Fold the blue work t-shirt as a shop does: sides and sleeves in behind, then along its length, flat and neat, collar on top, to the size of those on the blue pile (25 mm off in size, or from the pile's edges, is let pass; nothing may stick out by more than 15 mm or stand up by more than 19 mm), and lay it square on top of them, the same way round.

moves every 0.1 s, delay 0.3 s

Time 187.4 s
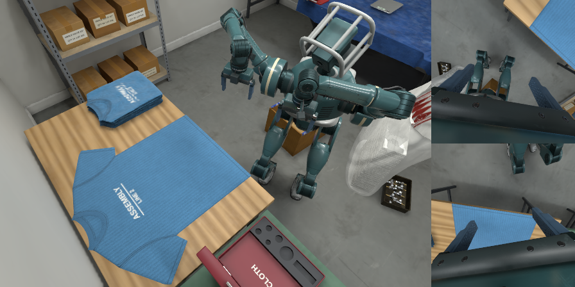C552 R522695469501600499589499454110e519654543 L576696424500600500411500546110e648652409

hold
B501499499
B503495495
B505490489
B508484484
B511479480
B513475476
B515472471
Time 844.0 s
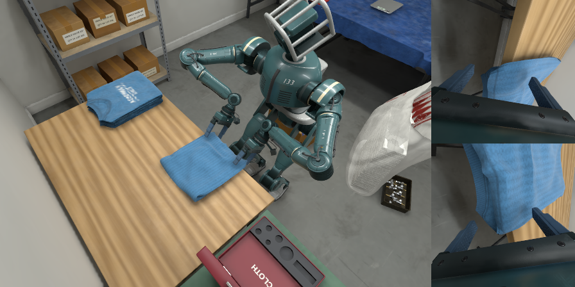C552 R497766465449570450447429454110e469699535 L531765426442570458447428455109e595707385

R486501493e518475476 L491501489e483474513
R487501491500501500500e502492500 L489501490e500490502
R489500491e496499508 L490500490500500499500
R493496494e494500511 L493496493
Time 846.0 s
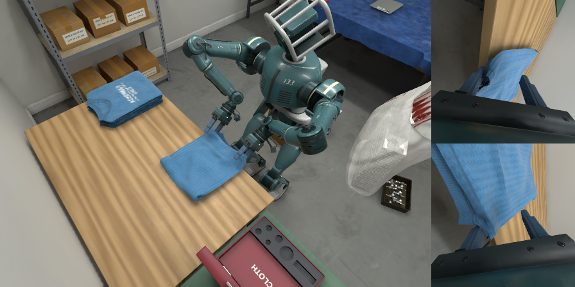C552 R493755462441557443456418463070e477672520 L527755423434557451456418463069e582678393

hold
hold
R500500500
hold
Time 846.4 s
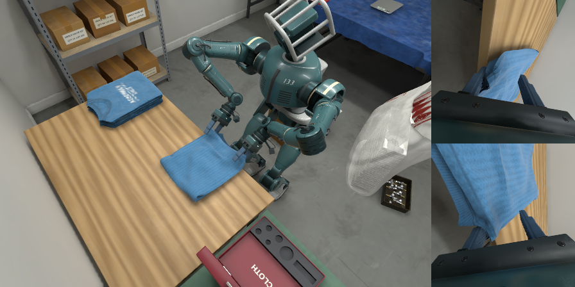C552 R492756461441557443456418463064e477674521 L526756422434557451456418463063e582679393

L500500499
L500499499
hold
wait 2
R500500500500500500492 L500501500500500500492
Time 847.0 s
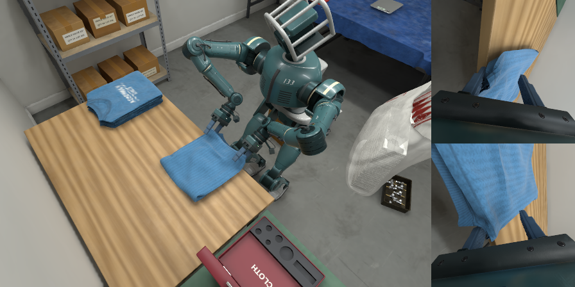C552 R492756461441557443457418463064e477674521 L526756422434557451456418463063e582679393

R501501501 L501502501
R501502501499500500490 L502503501501500500485
R502504502 L502503502
R502504502500500500493 L502503502500500500493
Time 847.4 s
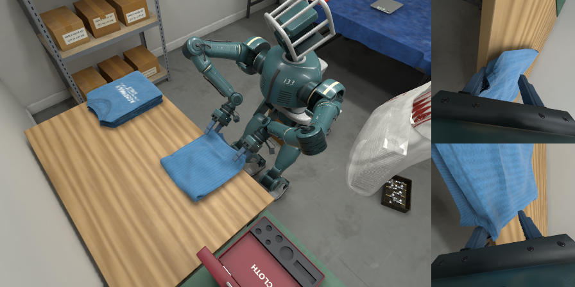C552 R492756461441557443456418463056e477674521 L526756422434557451456418463058e582679393

R502503502 L502504502
R501503501500500500494 L502504501500500500494
R502503501 L501503501
R501503501500500500495 L501502501500500500495
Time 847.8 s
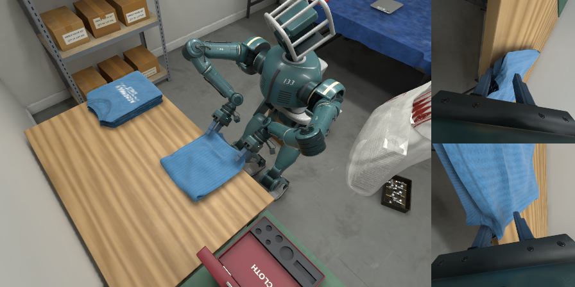C552 R493758462441557443457418463041e476675520 L527757423434557451456418463041e581680393

R501502501 L502502501
R501502501500500500496 L502502501500500500496
R502502501 L501502501
R501502502500500500496 L501502501500500500496
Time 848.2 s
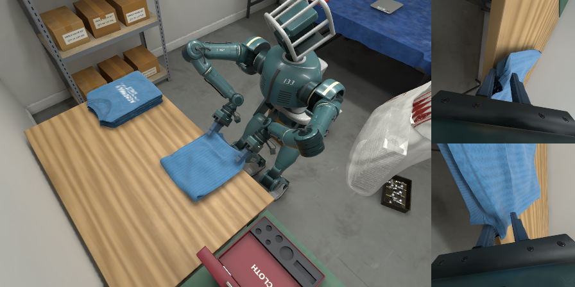C552 R494759462441557443457418463030e476676519 L527758423434557451456418463030e581681393

R501502501
R501501501500500500496 L501502501500500500496
R501501501
R501501501500500500497 L501502501500500500497
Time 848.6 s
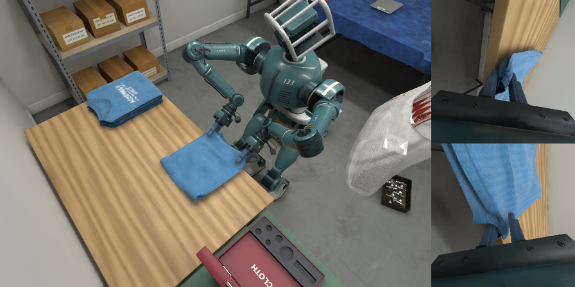C552 R494760463441557443457418463022e476677519 L528759424434557451456418463022e580682393

hold
R501501500500500500497 L501501501500500500497
R501502501 L501501501
R500502501500500500494 L501501501500500500494
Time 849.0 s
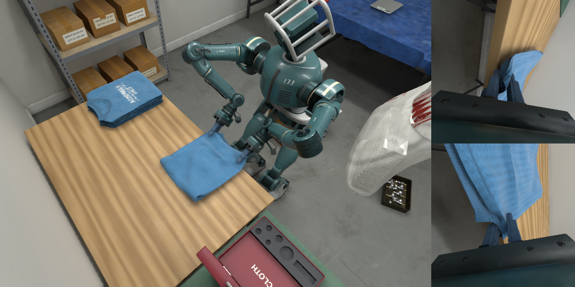C552 R495760463441557443457418463015e476678518 L528760424434557451456418463015e580683393

R501501501500500500494 L501501501500500500494e497500503
R501502501 L501502501e497499502
R501502501 L501502501
R501502501
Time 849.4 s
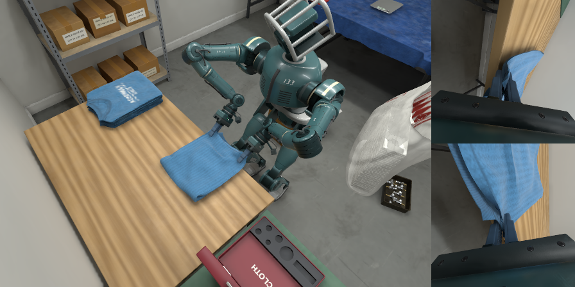C552 R495761464441557443457418463007e476679518 L529760424434557451456418463006e579684394

hold
hold
hold
R500499500
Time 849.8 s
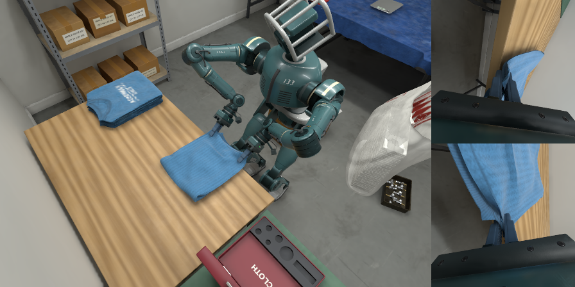C552 R495761464441557443457418463007e476679518 L529761425434557451456418463006e578684394

hold
L500499500
hold
hold
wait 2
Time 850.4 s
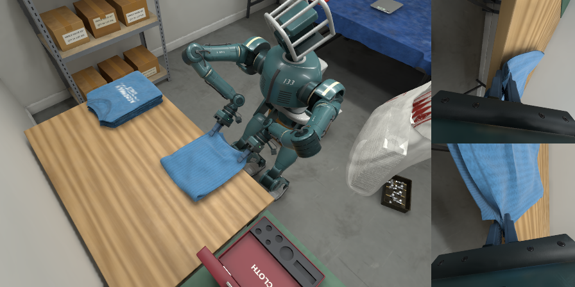C552 R495761464441557443457418463007e476679518 L529761425434557451456418463006e579683394

hold
R501496501501500499500 L500496500501500499500
R501493501502500498500 L500493500
R501491500502500498500 L500491500501500498500
R500491500502500498500 L499491500502500498500
R500489500503500497500 L499489500503500497500
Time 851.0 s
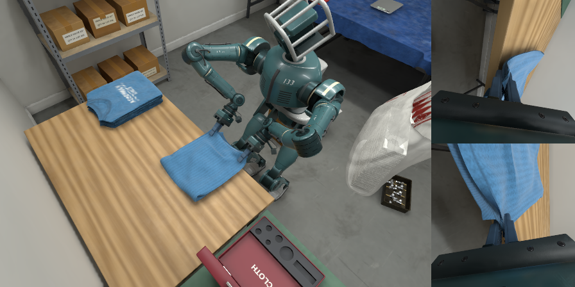C552 R495760464441558443456418463007e476679518 L529760425435558451456419462006e579683394

R500487500503500496500e498489518 L500487499503500496500
R500487500503500496500e496494520 L500486499503500496500
R499487500504500496500e497493519 L499486499503500496500
R499486499504500496500e501488516 L499486499503501496500
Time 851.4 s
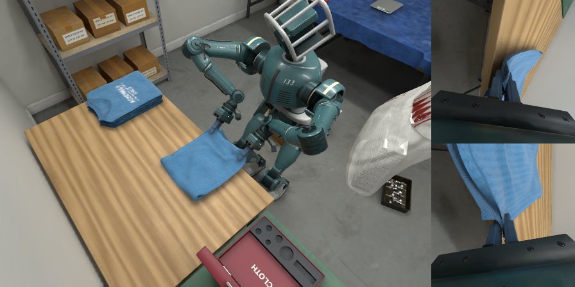C552 R495756464444562446452422460007e476673522 L529755425437562453453422459006e583678393

R499487499504500496500e503485514 L500486499504500496500
R499487499504500496500 L500486499504500496500
R498486500504500496500 L499486498504500495500
R498485499504500495500 L498486499504500495500e514484502
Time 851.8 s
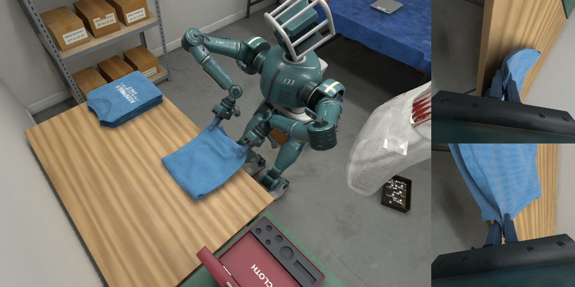C552 R495750464448568449448427456007e475670530 L528749424441568457448427456006e588671393

R499486499504500495500 L498485499504500495500e513485503
R499486499505499495500 L499485498504500495500e513487502
R499486499505499495500 L499486498504500495500
R499485499504500495500 L499486498504500495500
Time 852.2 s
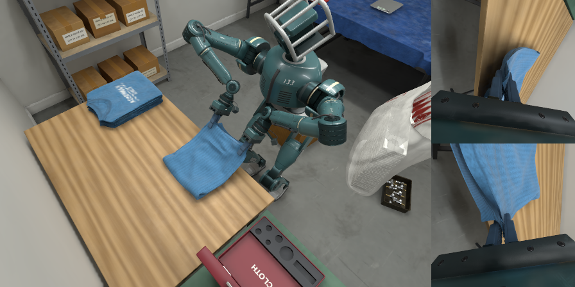C552 R494744463453575453443434452007e477664536 L528743424446574461443433452006e595665393

R499486499504500495500 L499486499504500495500
R498486499504500496500 L499485498504500495500
R498486498504500496500 L498486498505500495500
R498486499505500495500 L498486498505500495500
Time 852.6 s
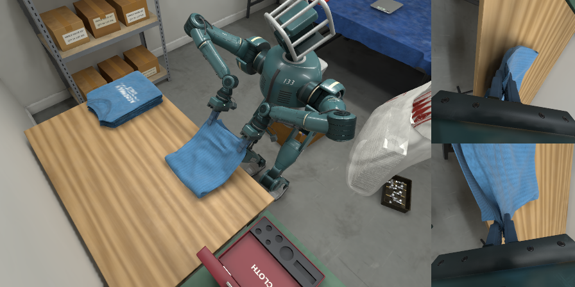C552 R494737463459581458438441448007e479659542 L527737423452581466439441448006e600661393

R498487499505500495500e505493505 L499486498504500495500
R498487499505500495500 L499487498504500495500
R499486499505500495500 L498486499504500495500
R498486499504500495500 L498486498504500495500
